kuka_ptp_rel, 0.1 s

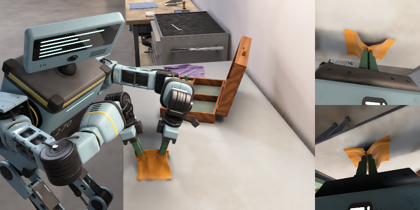R joints 124 25 -83 121 79 -90 72, 440 -34 67, 27 12 -96, -41 91 0, 7. L joints 117 10 -74 75 99 -103 -89, 515 2 66, -27 -12 -96, 41 -91 0, 2. Torso joints 336. Base. Camera 964 -922 794, -40 79 -47, 90 43 -4

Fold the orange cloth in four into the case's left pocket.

R: PTP_REL {A1 0.33, A2 -0.10, A3 0.34, A4 -0.10, A5 0.49, A6 -0.26, A7 -0.01}
L: PTP_REL {A1 0.32, A2 -0.16, A3 0.20, A4 -0.24, A5 0.19, A6 -0.31, A7 0.05}
L: GRIP(0.8)
